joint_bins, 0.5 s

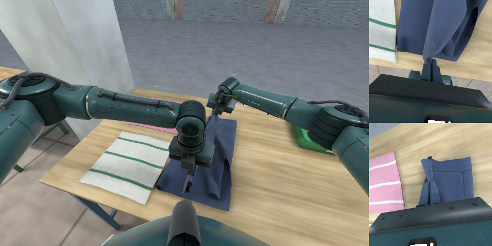R joints 78 22 -87 61 -116 61 61, 679 -152 900, 46 3 -89, -25 -95 -17, 3. L joints 91 14 -98 109 88 -80 78, 349 -23 934, 0 -4 -100, -30 -95 4, 3. Torso joints 409. Base. Head 0 42. Camera 113 0 1343, 74 0 -67, 0 -100 0

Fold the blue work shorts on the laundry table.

140 154 129 157 129 147 127 4 128 125 159 128 146 140 130 3 128 128 128 128 128 128
